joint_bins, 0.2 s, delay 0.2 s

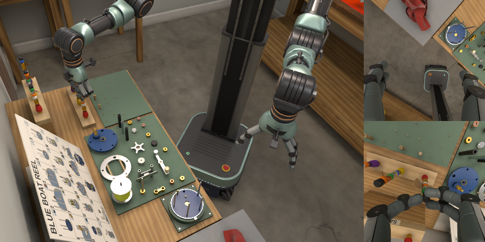R joints 32 23 58 20 -92 -84, 564 -442 140, 0 0 -100, 32 95 0, 2, tips 0 -11 129, 12 8 130, -12 9 131. L joints 54 0 57 0 -112 90, 657 237 311, 0 0 -100, 0 -100 0, 126, tips 0 75 145, 12 -74 147, -12 -74 147. Torso joints 880. Base. Camera 1242 185 1007, -63 -21 -75, -39 92 7

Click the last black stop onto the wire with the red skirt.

128 128 128 128 128 128 1 128 128 128 128 128 128 128 128 128 128 128 128 128 128 128 255 128 128 128 128 128 128 128 128 128 128 128 128 128
